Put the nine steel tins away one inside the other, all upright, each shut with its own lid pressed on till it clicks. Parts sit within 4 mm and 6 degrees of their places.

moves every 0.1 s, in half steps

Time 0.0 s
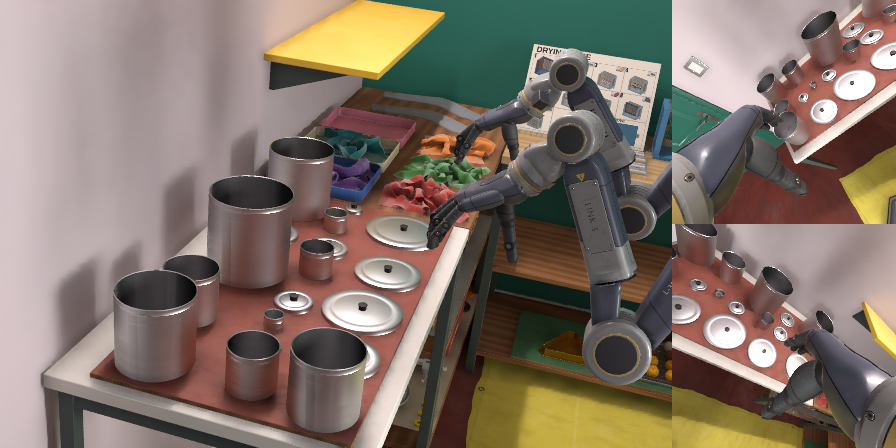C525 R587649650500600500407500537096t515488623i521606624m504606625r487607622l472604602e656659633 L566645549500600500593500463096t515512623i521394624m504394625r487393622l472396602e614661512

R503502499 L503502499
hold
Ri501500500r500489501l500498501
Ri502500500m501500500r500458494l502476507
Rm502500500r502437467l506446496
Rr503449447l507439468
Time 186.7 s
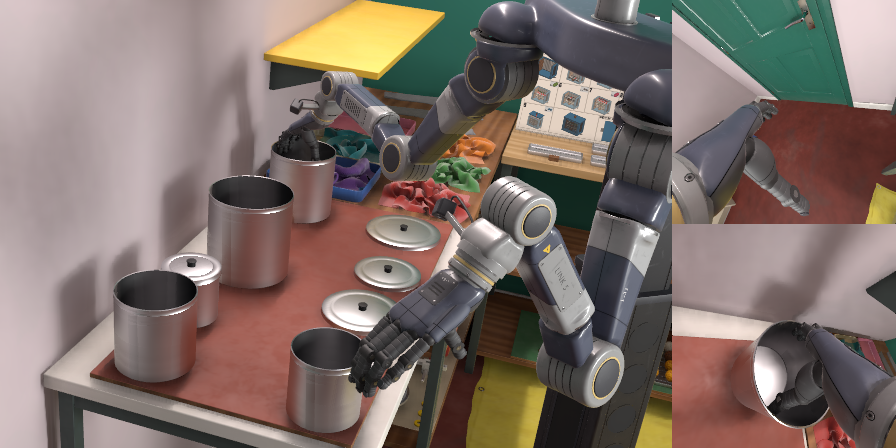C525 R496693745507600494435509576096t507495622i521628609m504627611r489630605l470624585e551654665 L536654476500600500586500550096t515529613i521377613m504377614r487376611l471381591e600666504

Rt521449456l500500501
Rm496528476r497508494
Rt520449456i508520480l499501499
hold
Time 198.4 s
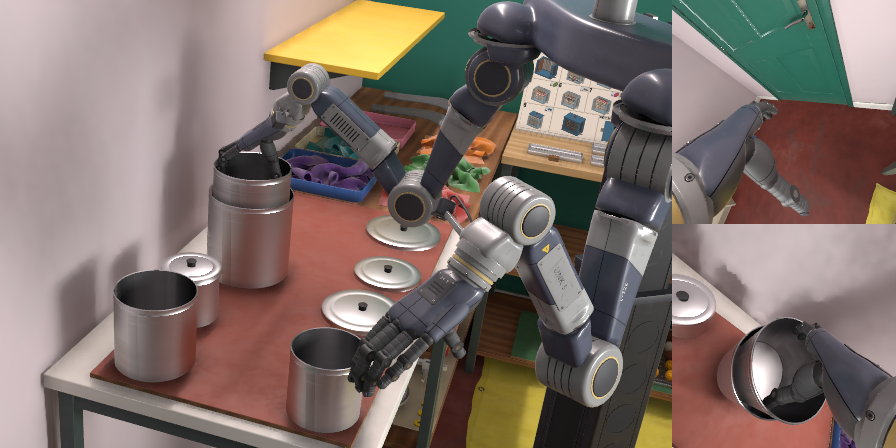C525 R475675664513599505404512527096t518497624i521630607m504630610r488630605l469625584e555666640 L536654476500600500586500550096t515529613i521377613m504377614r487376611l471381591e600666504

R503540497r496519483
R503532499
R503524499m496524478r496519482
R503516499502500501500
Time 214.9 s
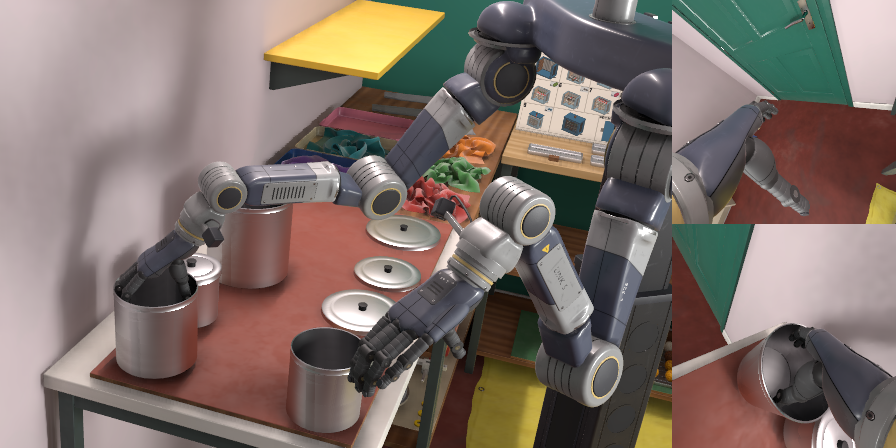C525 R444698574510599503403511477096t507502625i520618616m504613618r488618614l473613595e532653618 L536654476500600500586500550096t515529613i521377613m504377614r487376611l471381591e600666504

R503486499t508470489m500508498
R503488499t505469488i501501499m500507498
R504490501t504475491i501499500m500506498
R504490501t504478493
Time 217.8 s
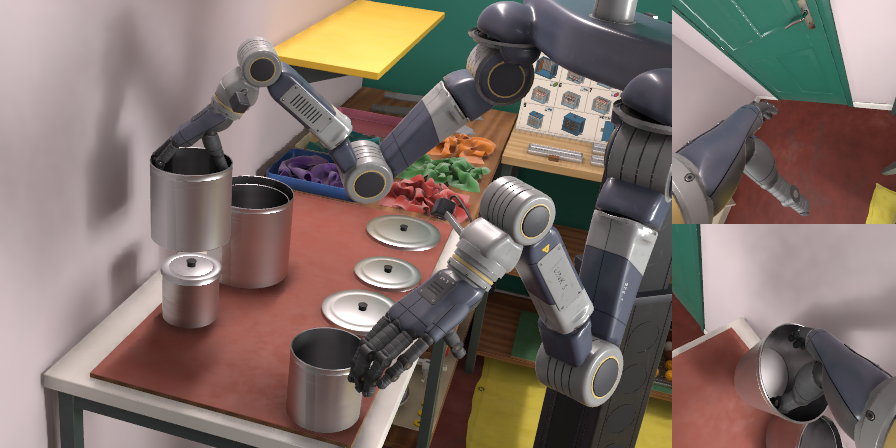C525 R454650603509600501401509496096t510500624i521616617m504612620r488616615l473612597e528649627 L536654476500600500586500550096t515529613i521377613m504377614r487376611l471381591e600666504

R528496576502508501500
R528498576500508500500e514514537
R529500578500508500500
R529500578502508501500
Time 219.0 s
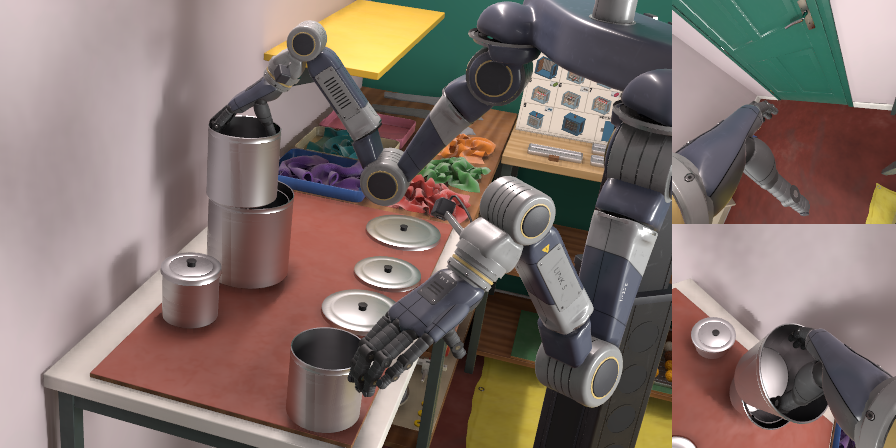C525 R471651654508600499401508514096t510500623i521616617m504612620r488616615l473612597e540657645 L536654476500600500586500550096t515529613i521377613m504377614r487376611l471381591e600666504

R521500548
R517500536500504500500
R513500524
R510500514
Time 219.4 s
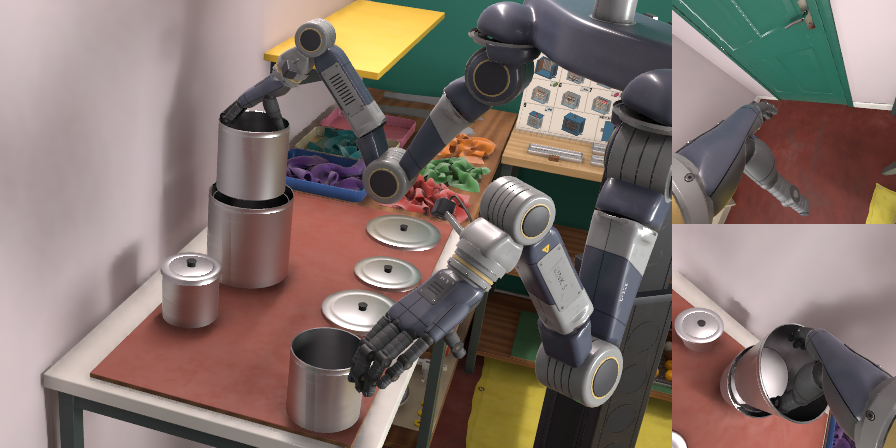C525 R474651663508600499402508516096t510500623i521616617m504612620r488616615l473612597e542658647 L536654476500600500586500550096t515529613i521377613m504377614r487376611l471381591e600666504

R506500506
hold
hold
hold
R503504497502500501500
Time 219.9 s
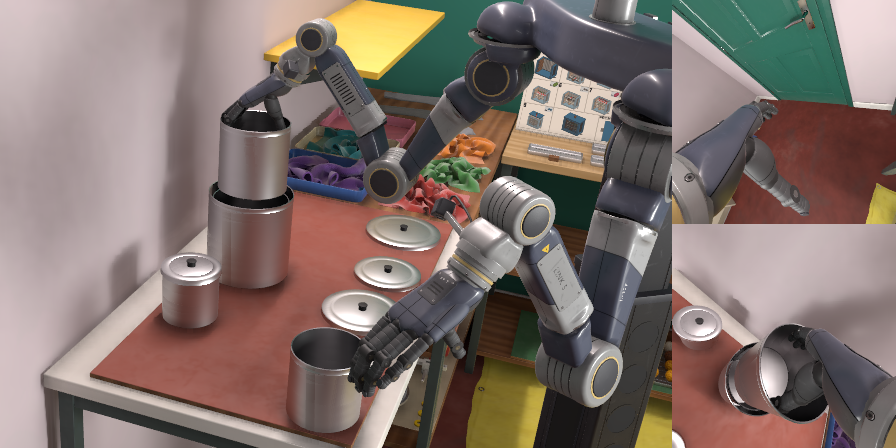C525 R474651664508600499402508516096t510500623i521616617m504612620r488616615l473612597e542658647 L536654476500600500586500550096t515529613i521377613m504377614r487376611l471381591e600666504

R503510497
R503518497
R503524499502500501500
R503532499
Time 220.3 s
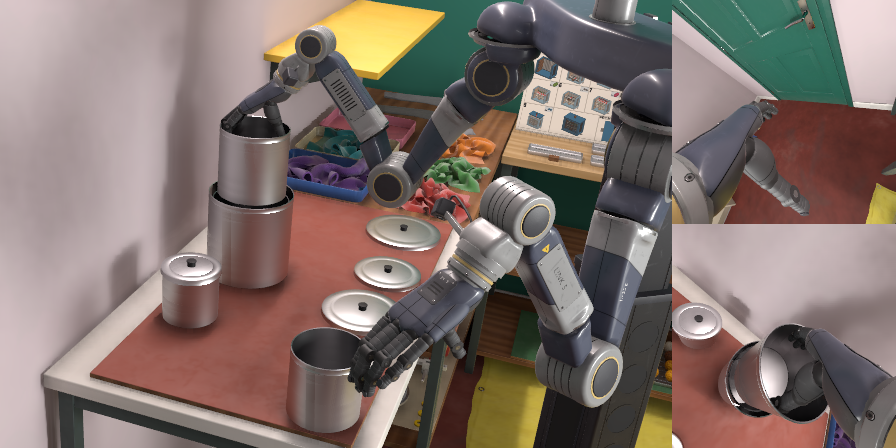C525 R474654664508600500402508516096t510500623i521616617m504612620r488616615l473612597e544660646 L536654476500600500586500550096t515529613i521377613m504377614r487376611l471381591e600666504

R503542499
R503550499
R503556497
R505558498
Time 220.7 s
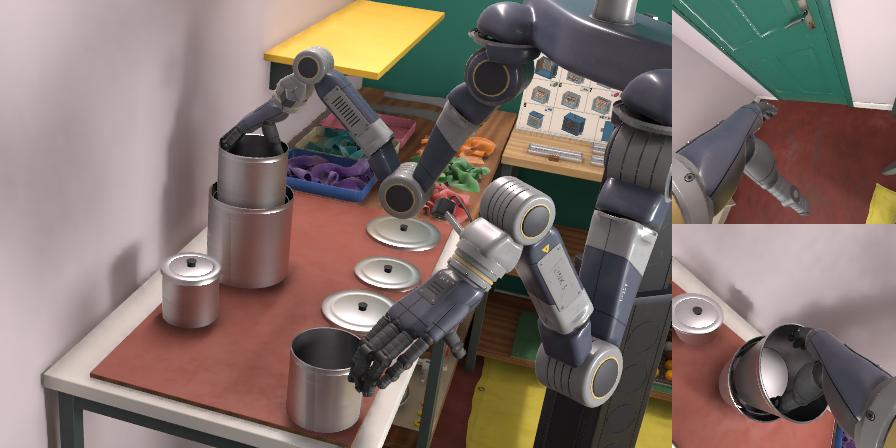C525 R474666664508600500402508517096t510500623i521616617m504612620r488616615l473612597e551664643 L536654476500600500586500550096t515529613i521377613m504377614r487376611l471381591e600666504

R505558498
R504558499
R503558499
R503558499
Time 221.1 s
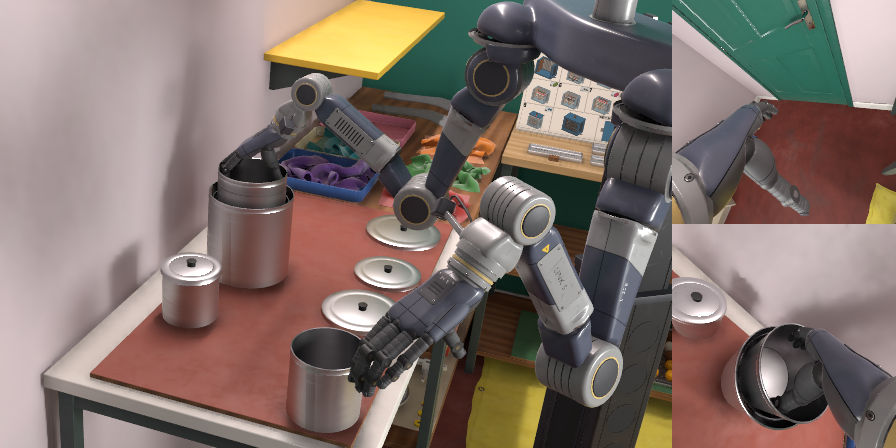C525 R474679664508600500402508517096t510500623i521616617m504612620r488616615l473612597e558667640 L536654476500600500586500550096t515529613i521377613m504377614r487376611l471381591e600666504

R503556499
R503550499
R503544499
R505536498
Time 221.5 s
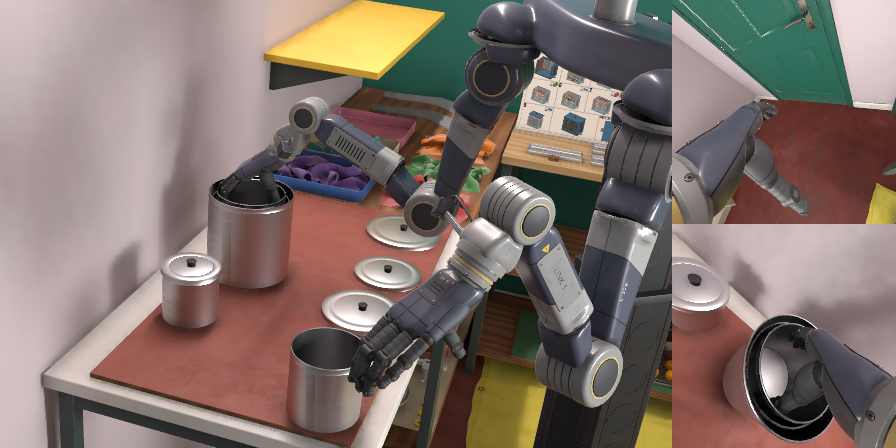C525 R474691664508600500402508516096t510500623i521616617m504612620r488616615l473612597e563669637 L536654476500600500586500550096t515529613i521377613m504377614r487376611l471381591e600666504

R505526498
R503520499
R501514498
R501510498
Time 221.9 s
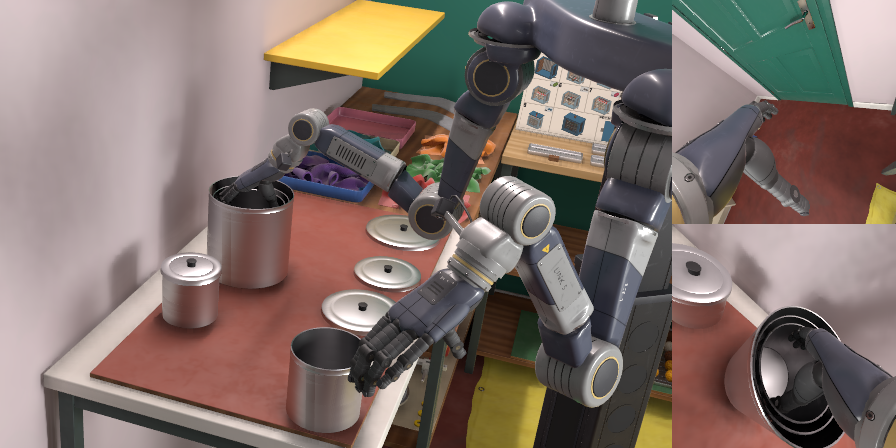C525 R474696664508600500402508517096t510500623i521616617m504612620r488616615l473612597e565670636 L536654476500600500586500550096t515529613i521377613m504377614r487376611l471381591e600666504

R503506499
R503504497
R503504497
hold
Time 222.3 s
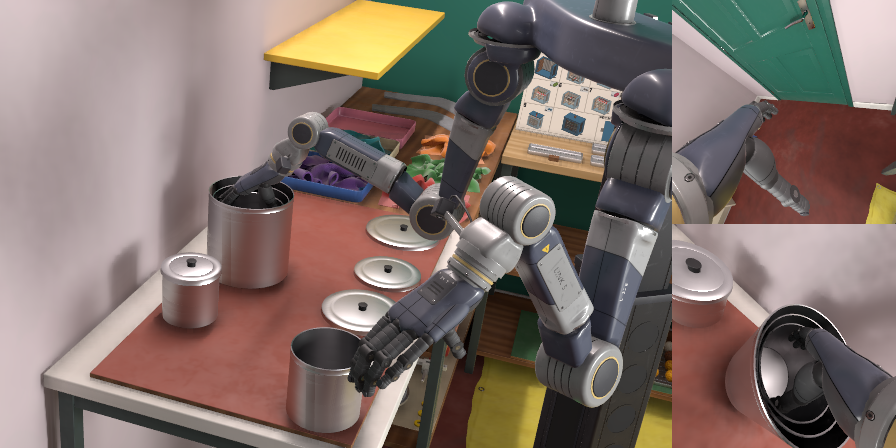C525 R474697663508600500402508517096t510500623i521616617m504612620r488616615l473612597e565670636 L536654476500600500586500550096t515529613i521377613m504377614r487376611l471381591e600666504

R504502499
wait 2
R504500499
Rt505475492i500499502m500505500r499501500l498503498
R503498499t505479494i500497503m500503500
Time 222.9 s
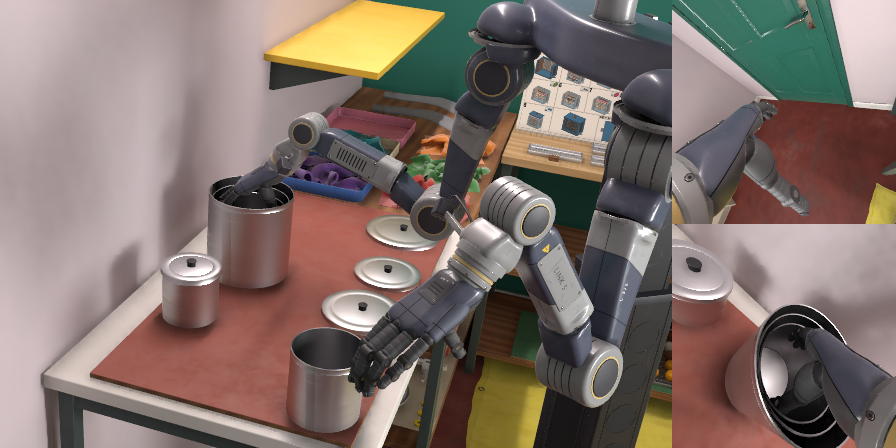C525 R474697663508600501402508516096t511499624i520616618m504612620r488615615l473611597e565670636 L536654476500600500586500550096t515529613i521377613m504377614r487376611l471381591e600666504

R503498499499500502500t505485496i500493504m500500501r499498502l498499501
R503498499t504497499i500487505m500496501
R502498501499500502500t504506501i500485505m500495502r499497503l498498502
R502500501501500503500t503508501i500487504m500495502
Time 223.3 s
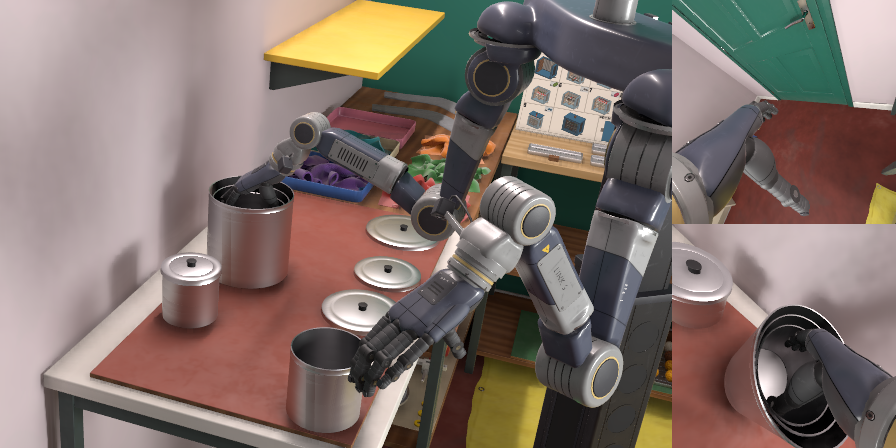C525 R474697664507600500402506516089t513501624i520604623m504607622r488612618l473608600e566670636 L536654476500600500586500550096t515529613i521377613m504377614r487376611l471381591e600666504

R500500500t502512502i500487505m500490504r500495503l499496503
R500500500499500502500t501508501i500492504m500493503
R502500501499500504500t500480498i501506500m500500501r500497502l500495503
R502500501501502504500t500482499i501508498m500503500r500495501
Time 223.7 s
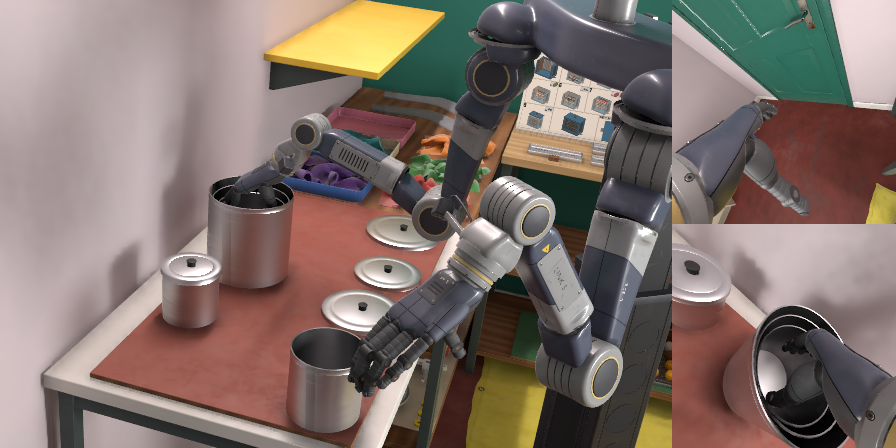C525 R474697664505600500401504516075t515507626i521595627m504599626r488607621l472604603e566670636 L536654476500600500586500550096t515529613i521377613m504377614r487376611l471381591e600666504

hold
Rt500496499i500503499
R503500499
Rt500503500i500501499m500496500r500495500l500497502
Ri500500499l500496502
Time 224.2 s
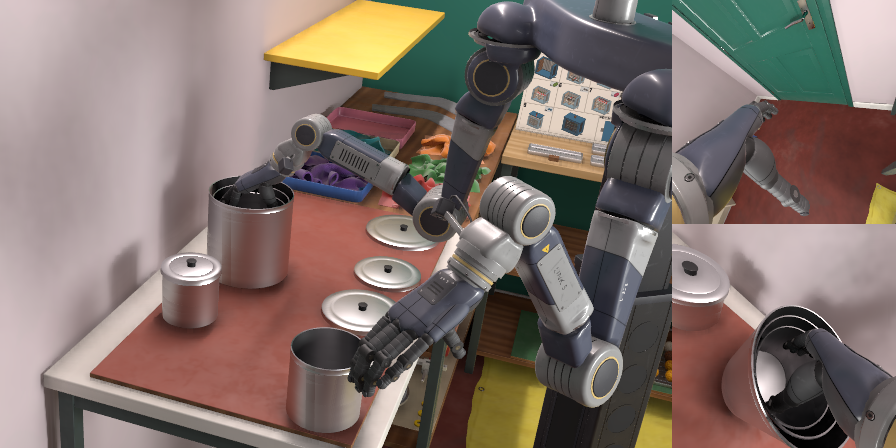C525 R473697664503600501402503517093t515493624i521600626m504602626r488603622l472602604e567670635 L536654476500600500586500550096t515529613i521377613m504377614r487376611l471381591e600666504

Ri500500499m500496500r500495500l500499501
Rr500498500l500498501
Ri500504498
Rt500499500i500506498m500501500
Rt500505501m500499500
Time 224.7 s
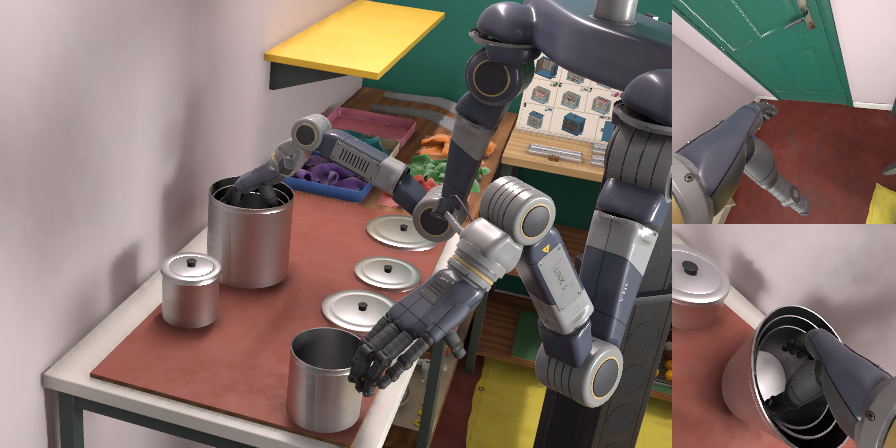C525 R473697664504600501402503517085t515496625i521596627m504598626r488597622l472598606e567670635 L536654476500600500586500550096t515529613i521377613m504377614r487376611l471381591e600666504

Rt500501500
Ri500503499
Rt500498499i500503498
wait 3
Rt500503501i501507498
R503498499t500512501i500503499m500497500r500498500l500499501
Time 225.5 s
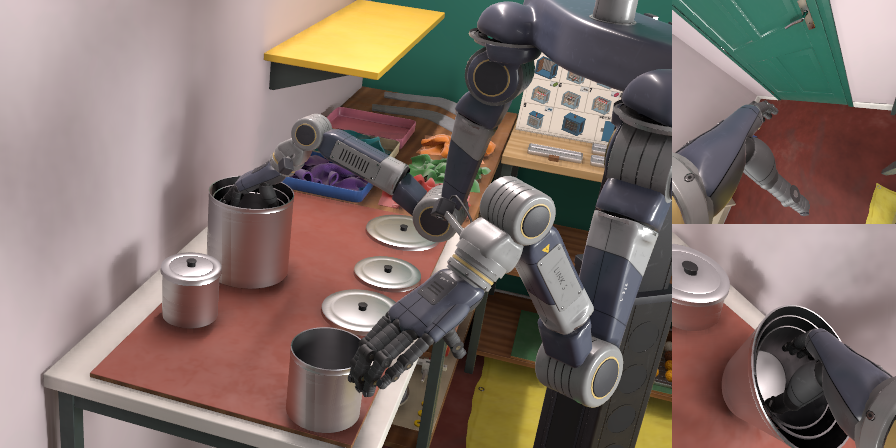C525 R473697664504600501402503517083t515497624i521596627m504597626r488597622l472598606e567670635 L536654476500600500586500550096t515529613i521377613m504377614r487376611l471381591e600666504

Rt500503500i500501498r500496500l500497501
R503498499t500503500i500502499m500499500r500498500l500499501
Rt501512500i500497501m500496500r500498500l499500500
Rt500497500i500499499m500499500
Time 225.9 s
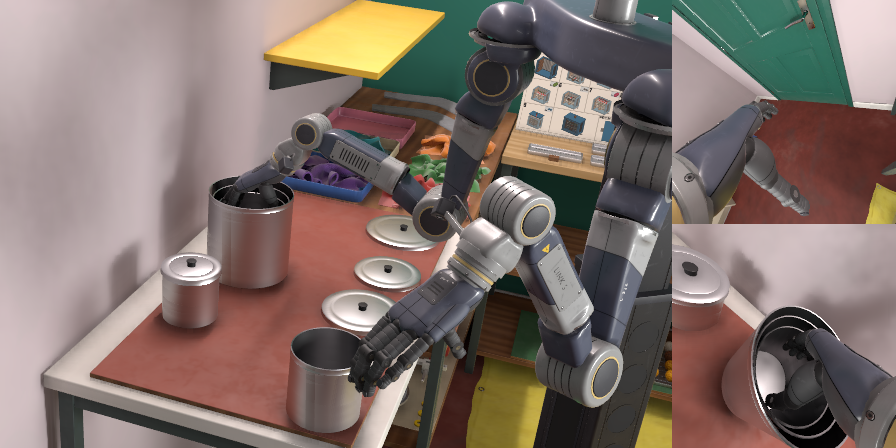C525 R473697664504600501402503517077t515503625i521597626m504594626r488595622l473594607e567670635 L536654476500600500586500550096t515529613i521377613m504377614r487376611l471381591e600666504

Ri500499499
hold
Rt500497499i500501499
R500500500t500509500i500497501m500498500
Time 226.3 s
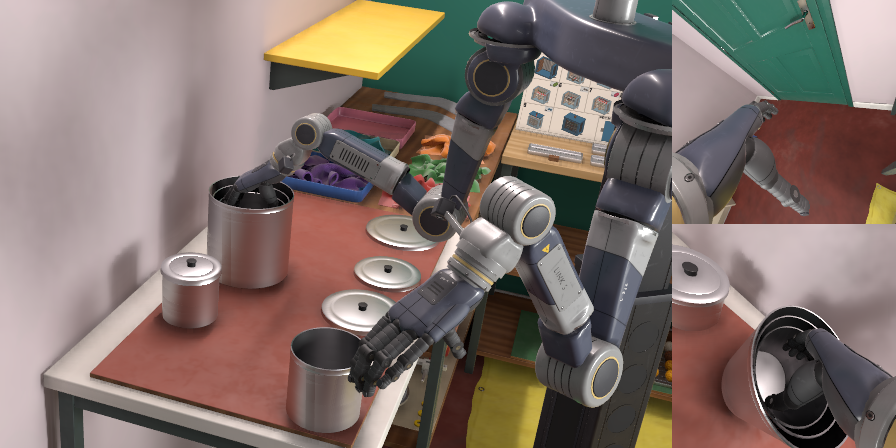C525 R473697664504600501402503517078t515501625i521596625m504593626r488594622l472595607e566670635 L536654476500600500586500550096t515529613i521377613m504377614r487376611l471381591e600666504

R498500499t500500499i500497500m500500499
R496500499t500498500m500501500
R496500499
R496500499
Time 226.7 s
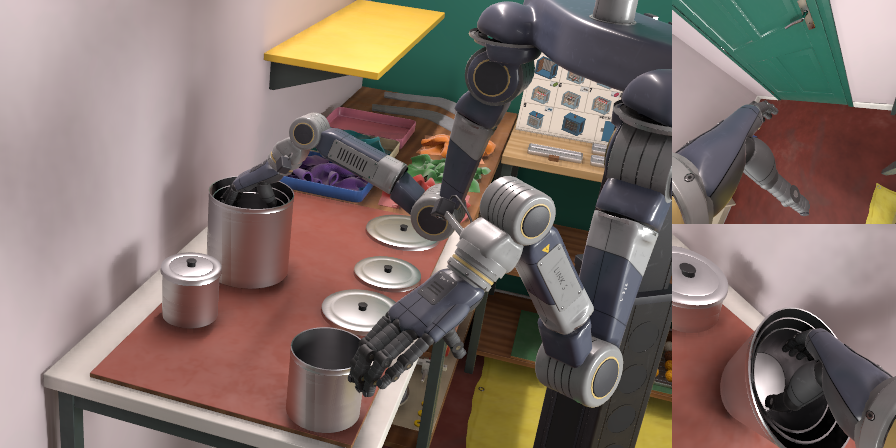C525 R472697664504600501402503517076t515502624i521593626m504593625r488594622l472595607e565670636 L536654476500600500586500550096t515529613i521377613m504377614r487376611l471381591e600666504

R498500499
R498500499
hold
R500500500
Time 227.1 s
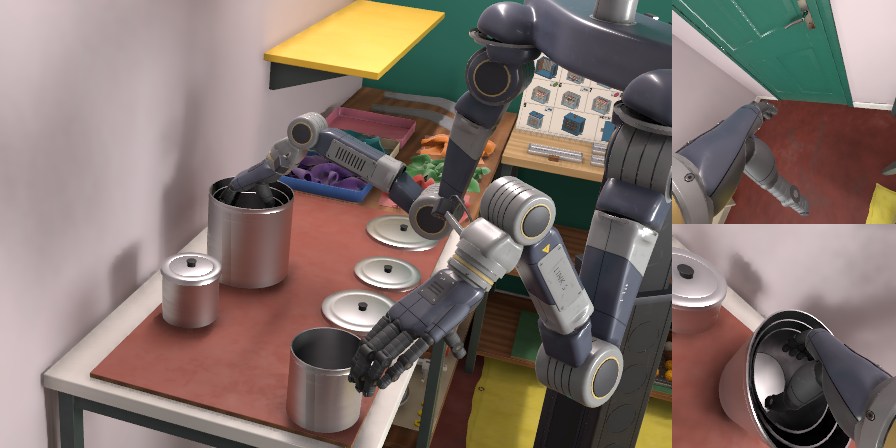C525 R471696664503600501402503517077t515501625i521593625m504593626r488594622l472595607e565670636 L536654476500600500586500550096t515529613i521377613m504377614r487376611l471381591e600666504

hold
Rm500500499
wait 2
R505500498t500501500i500499500m500499500r500498500l500498501
R507498498t500507500i500496500m500498500r500496500l501496502
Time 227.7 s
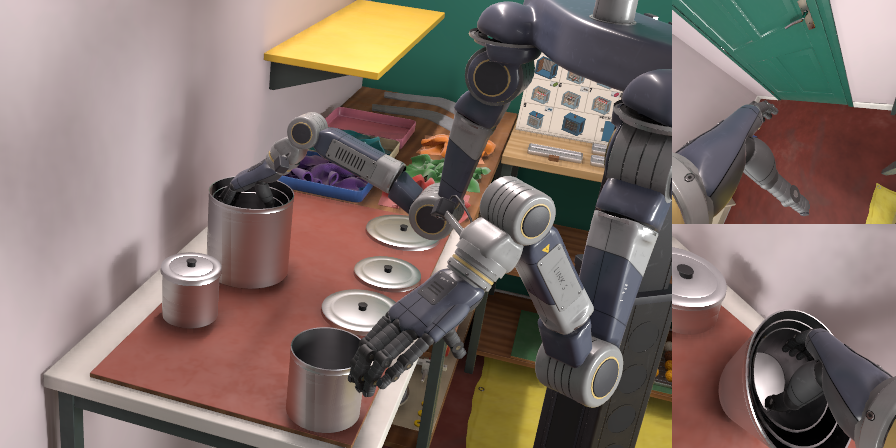C525 R471696664503600501402503517076t515501625i521592625m504593625r488593622l472594607e565670636 L536654476500600500586500550096t515529613i521377613m504377614r487376611l471381591e600666504

R509488499t501516500i500491500m500495500
R509474499t501518500i500490500m500494500r500495500l500495501
R507458498t500501500i500497500l500497501
R508442496t500502499i500496500m500496500r500494500l500495500
